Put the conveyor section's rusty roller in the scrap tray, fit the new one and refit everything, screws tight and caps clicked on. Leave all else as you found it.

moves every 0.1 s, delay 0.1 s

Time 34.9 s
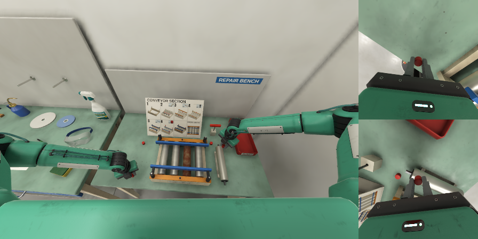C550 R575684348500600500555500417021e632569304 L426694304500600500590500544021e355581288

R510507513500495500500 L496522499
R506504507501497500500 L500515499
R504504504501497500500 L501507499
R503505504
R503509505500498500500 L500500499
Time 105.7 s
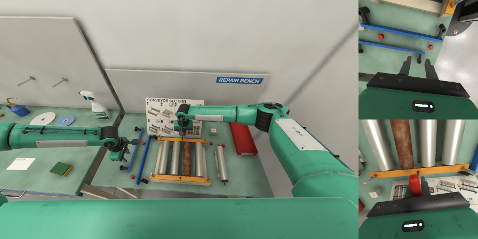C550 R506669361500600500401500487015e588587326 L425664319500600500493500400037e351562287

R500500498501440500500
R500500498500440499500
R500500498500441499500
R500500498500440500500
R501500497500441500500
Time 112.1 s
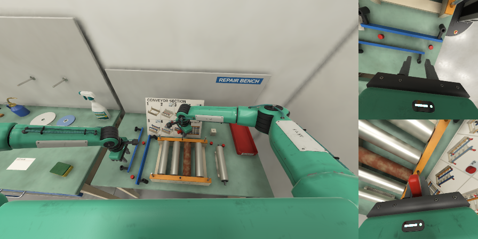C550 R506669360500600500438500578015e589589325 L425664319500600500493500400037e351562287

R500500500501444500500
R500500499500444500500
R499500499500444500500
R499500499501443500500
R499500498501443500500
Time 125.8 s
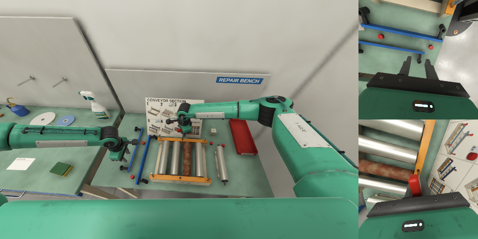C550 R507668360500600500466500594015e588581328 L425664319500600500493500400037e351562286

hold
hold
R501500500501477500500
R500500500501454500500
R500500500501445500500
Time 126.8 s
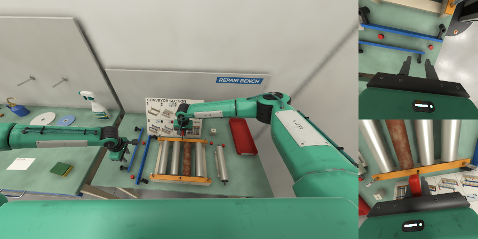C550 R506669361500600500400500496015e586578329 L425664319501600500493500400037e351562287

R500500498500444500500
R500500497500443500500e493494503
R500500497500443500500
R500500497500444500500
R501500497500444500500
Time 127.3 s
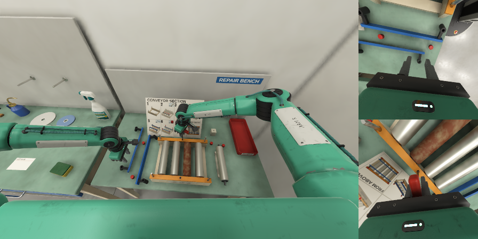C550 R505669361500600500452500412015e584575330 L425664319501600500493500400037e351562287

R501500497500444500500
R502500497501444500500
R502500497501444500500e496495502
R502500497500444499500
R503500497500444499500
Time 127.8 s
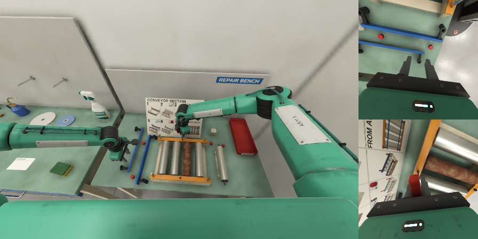C550 R505669360499600500551500414015e584572331 L425664319500600500493500400037e351562287

R503500498501444500500
R503500498500444500500
R503500498500443500500
R503500499501444500500e498495501
R503500499501444500500
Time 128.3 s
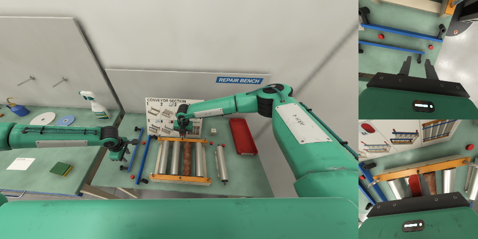C550 R506669359500600500600500500015e583570331 L425664319500600500493500400037e351562287

R503500500500444499500
R503500500500444499500
R503499500500449500500
R502496500
R501492499500502500500
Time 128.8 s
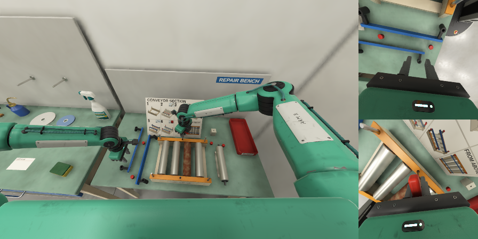C550 R507669359500600500557500582015e583568331 L425664319501600500493500400037e351562286

R500490498501530500500
R499492498501549500500e500498500
R499495498500558500500e499501500
R499497499499559501500e499501500
R499498499500560501500
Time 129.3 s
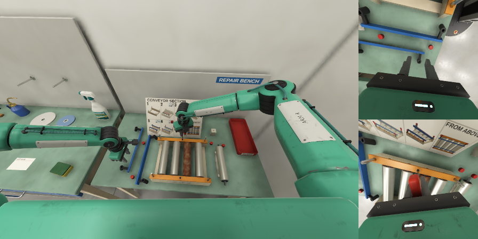C550 R506666359500600500597500524015e584567332 L425664319501600500493500400037e351562287

R499497500500560500500
R499497500500560500500
R500497500500560500500
R500497500500559500500
R500497501500560501500e499503500
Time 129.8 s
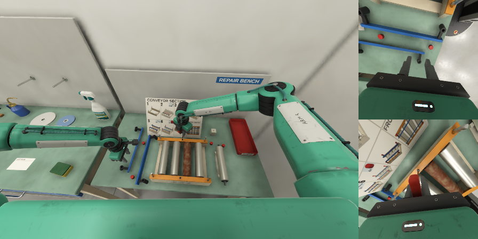C550 R505665360500600500566500425015e584569331 L425664319500600500493500400037e351562287

R500497501500561501500
R501497501500560500500
R501497501500560500500
R501497501500559500500e499502500
R502497501500560500500
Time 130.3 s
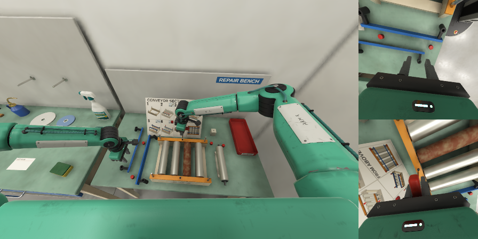C550 R505664361500600500462500407015e584570331 L425664319501600500493500400037e351562287

R502497500500559500500
R503497500500559500500
R503497500500560500500e502503499
R503498499500560500500
R503497499500559500500
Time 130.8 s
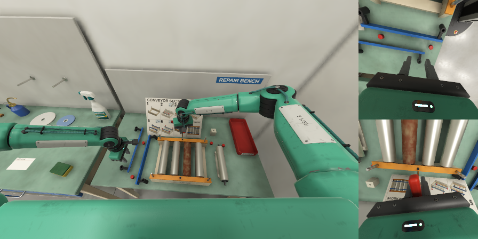C550 R505662361500600500400500491015e586571330 L425664319500600500493500400037e351562286

R503497498500560500500e502503499
R502497498500560500500
R502497498500560500500
R502497498500556500500
R501498498500535500500
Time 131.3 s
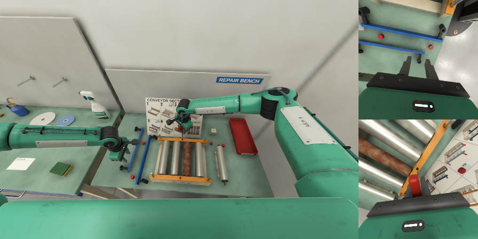C550 R506661361500600500447500585015e587573330 L425664319501600500493500400037e351562286

R501499498500513500500
hold
hold
R501499499500500501500
hold
hold
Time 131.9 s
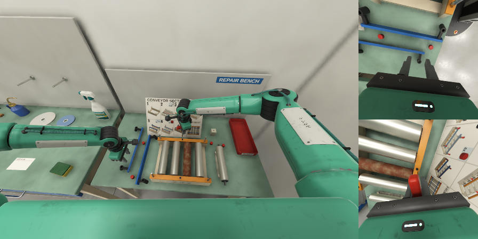C550 R506661361500600500466500594015e588574329 L425664319501600500493500400037e351562286

hold
hold
R502506497
R503513496500501500500e497504500
R503515497e496505500
R501511499e495507500
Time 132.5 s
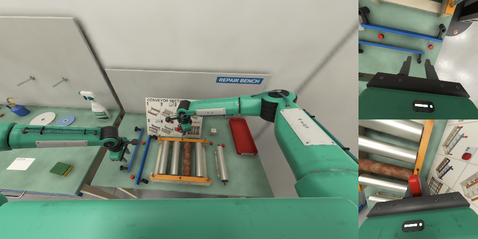C550 R507664360500600500466500594015e588575329 L425664319501600500493500400037e351562286

R501509498
R501507498
R501504499
R501501499
hold
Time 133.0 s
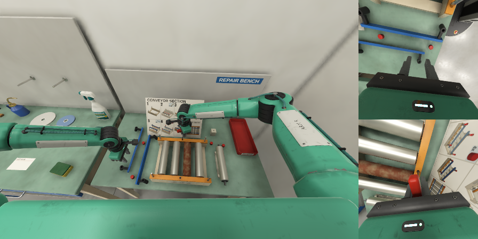C550 R507669360500600500466500594015e587577329 L425664319500600500493500400037e351562287

hold
R501500500500476500500
R500500500500453500500
R500500500501444500500
R499500500501444500500
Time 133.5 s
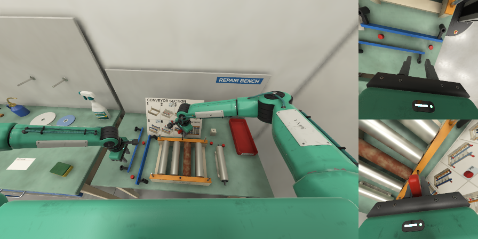C550 R506669361500600500430500571015e586577329 L425664319500600500493500400037e351562287

R499500500500443500500
R499500499500443500500e493494503
R499500498500443500500
R499500498501443500500
R500500498500443500500
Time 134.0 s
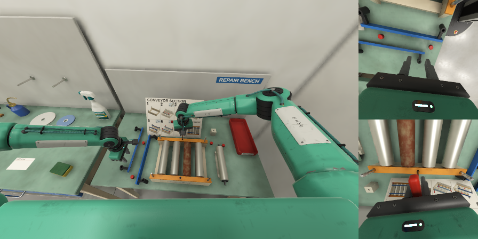C550 R505668361500600500403500475015e584574331 L425664319501600500493500400037e351562287

R500500497500443500500
R500500497500443500500
R501500497500443500500e497497501
R501500497500443500500
R501500497500443500500
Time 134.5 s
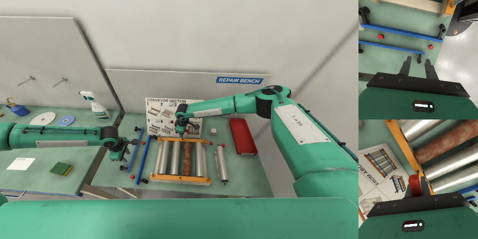C550 R505669360500600500473500404015e583572331 L425664319501600500493500400037e351562287

R502500497500444500500
R502500497500444500500e497497501
R503500497500443500500
R503500498500443499500
R503500498500443499500
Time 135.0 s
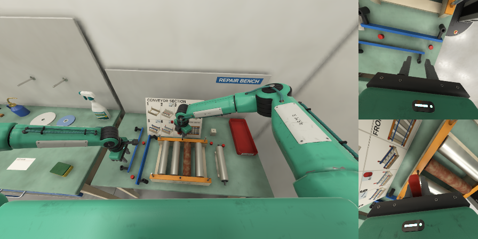C550 R505669359499600500570500428015e583570331 L425664319501600500493500400037e351562287

R503500498501443500500
R503500499501444500500e498496501
R503500499500443500500
R503500500500443500500
R503500500500443500500
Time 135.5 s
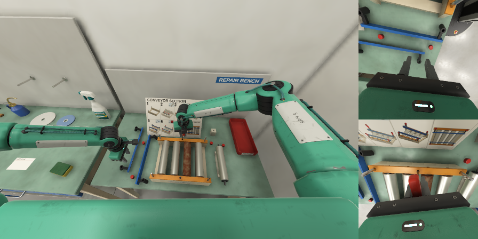C550 R506668359500600500597500525015e582568332 L425664319500600500493500400037e351562287

R503500500501443500500
R502500500501447500500
R501500500500466500500e496498501
R501500500500488500500
hold
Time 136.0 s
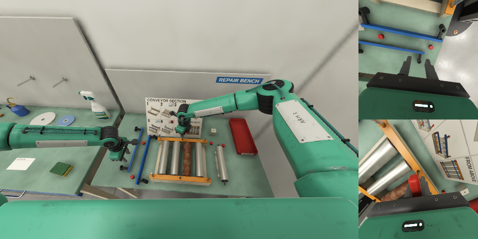C550 R506668360500600500548500588015e582567332 L425664319500600500493500400037e351562287

hold
R501500499500503500500 L510499497
R501500499500506500500 L520500494
R501500499500508500500 L534501489
R501498499501508500500 L545501486
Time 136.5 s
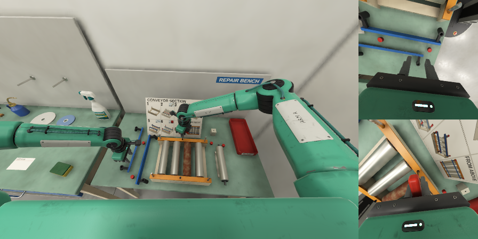C550 R507668360500600500552500586015e582566332 L430664318500600500493500400037e353563289

R501492499 L553502484e534511541
R502486499500503501500 L555502483
R504487500500504501500 L556502482
R505492500500506500500 L556503481
R506496501500507500500 L555506482
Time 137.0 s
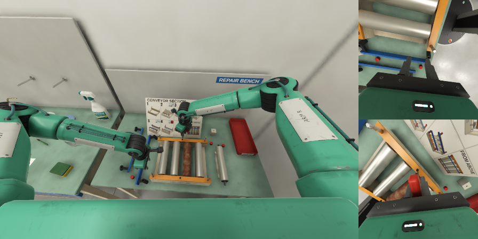C550 R507665359500600500559500581015e584564332 L457666309500600500493500400037e371571309

R507498502500508500500 L555509483e553523530
R508499502500509500500 L554511483e555523526
R509499503500510500500 L554513484
R514500505500517500500 L551514484
R521501508500525500500 L546513485
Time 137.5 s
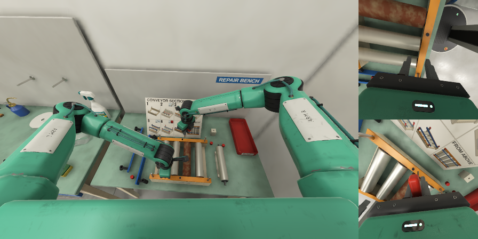C550 R511664361500600500572500569015e586564331 L486671301500600500492500400037e399583323

R529503511500535500500 L536510488
R534504513500542500500 L524507492
R536504514500545500500e520502493 L511503495
R537504515500547500500e519500493
R536504515500547500500 L499499499
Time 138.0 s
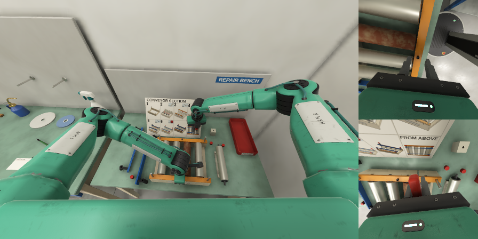C550 R528666368500600500600500505015e596564328 L499676297500600501492501400037e416592326

R536504515500546500500 L499499499499500500500
R537505515500546500500
R537505515500547500500
R537504515500547499500
R537503515500546499500 L499500499
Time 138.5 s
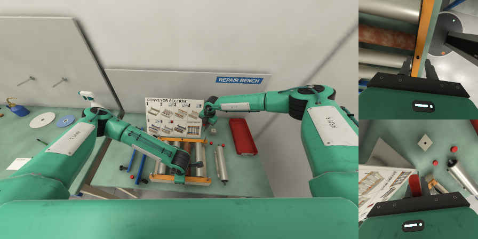C550 R547669377500600500568500427015e606566323 L499675297500600500492500400037e416592326

R536504514500546500500e509504495
R534504513501543500500e507503496
R527503511501535500500e504503497 L499499499
R519501507500524500500
R509500503500513500500
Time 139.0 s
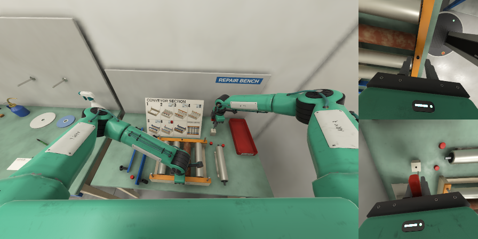C550 R565672384500600500501500400015e612568320 L499676297500600500492500400037e416593325

hold
hold
R499498499
hold
hold
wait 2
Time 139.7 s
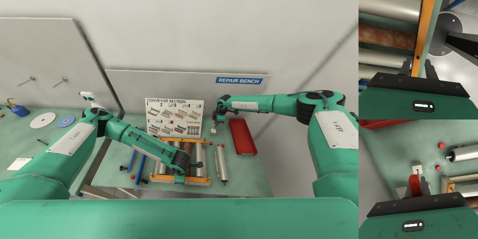C550 R567673385500600500494500400015e612568319 L499676297500600500492500400037e416593325

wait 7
R498498499 L497500499
R497498498
hold
hold
R499504500 L499508498
R498510500 L499517498
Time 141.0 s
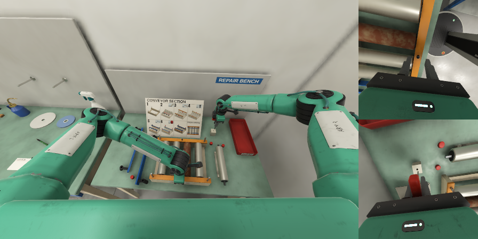C550 R566672384500600500494500400015e612568319 L499677297500600500492500400037e416593325

R498514500 L498521499
R498514500 L499519499e501508498
R498513499 L499512499
R499510499
R500508498
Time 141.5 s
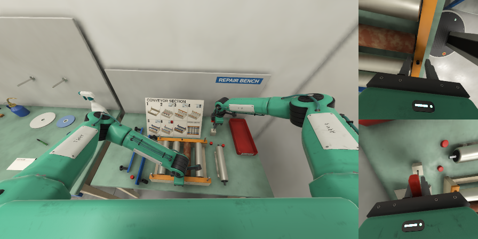C550 R565678385500600500494500400015e610572320 L498685297500600500492499400037e417597324

L499500500501500499463
hold
L500500500500500500500
hold
hold
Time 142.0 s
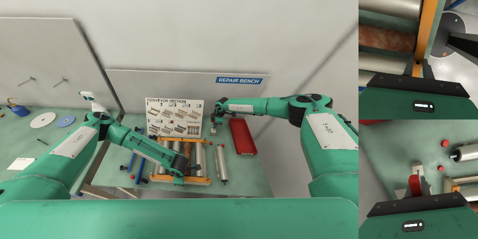C549 R566679386500600500494500400015e609573321 L498685298500600501492501400024e416597324

hold
R501503497 L500492499
R501498497 L500482499
R501490498 L500469499
R500483498 L500461498
R499481497 L499456497
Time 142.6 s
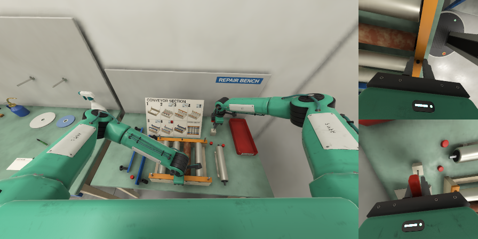C550 R566677385500600500494500400015e610572320 L498678297500600500492500400024e415593325

R499485497 L498456498e496473508
R499492498 L493463499e492474506
L486472501
L473482502
L461492501
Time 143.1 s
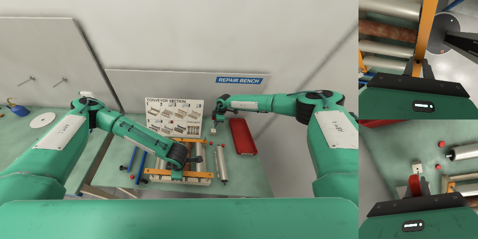C550 R565672385500600500494500400015e612569319 L495659297500600501492501400024e411581328

L451498502
L446500502
L445500503e443483473
L444500503e444481468
L444500503e444482462
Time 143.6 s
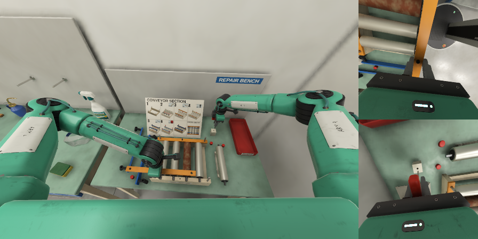C550 R566672385500600500494500400015e612569319 L471657299501600500492500400024e385575318

L445500503e448485457
L445500503e452483454
R500499499 L444500503e456483450
L445500503e460485447
L445500503e464493441
